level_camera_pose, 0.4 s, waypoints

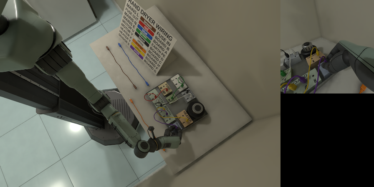R 120 1111 104, 30 72 62, 93 -8 -36, 0, tips 26 45 148, 22 69 150, 8 54 75, -14 52 68. Base. Camera 2045, -8 96 28, 100 8 0
R530778276530572562593492464000t500500500i500500500m500500500r500500500 B500500500

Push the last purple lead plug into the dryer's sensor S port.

R530778276529573562593493464000t501531486i506467484
